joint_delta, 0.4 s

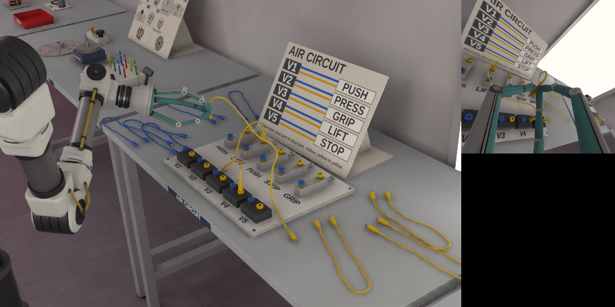R joints 12 -9 -17 111 105 88 -52, 592 -265 229, 46 -84 -27, -82 -52 23, 4, tips 0 -12 198, 5 5 197, -4 5 197. Torso joints 519. Base. Camera -690 -1006 902, 77 41 -48, 43 -90 -7

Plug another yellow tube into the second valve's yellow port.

R393599467526590306587508t500519494i482487491m517486491
